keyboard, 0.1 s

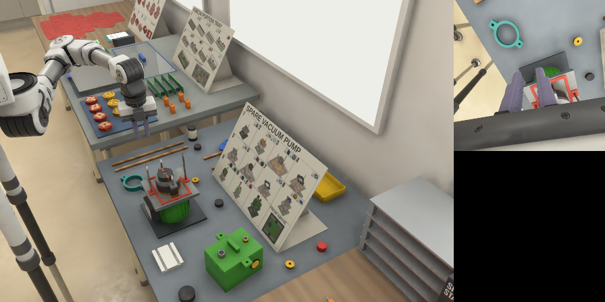R -296 721 1061, 1 100 0, 94 0 33, 20. Base. Camera 953, -2 60 80, 100 3 0

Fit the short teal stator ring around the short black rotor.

> a8 f18 w6 e1
